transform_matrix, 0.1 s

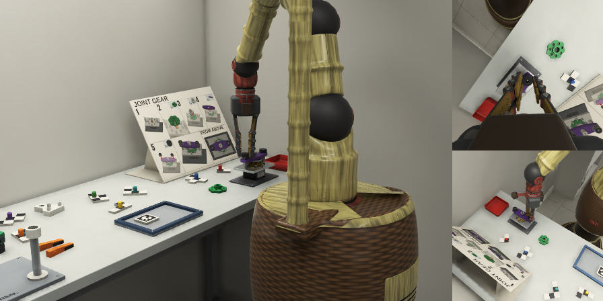R 516 -282 114, 1 1 -100, 68 73 1, 23. Camera -708 1163 599, 65 -72 -25, -74 -67 -1
matrix: -0.734 0.680 0.006 0.516 0.680 0.734 0.005 -0.282 -0.001 0.008 -1.000 0.114; gripper: 0.023

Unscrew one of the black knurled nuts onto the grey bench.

matrix: -0.709 0.705 0.005 0.516 0.705 0.709 0.006 -0.281 0.001 0.008 -1.000 0.121; gripper: 0.014
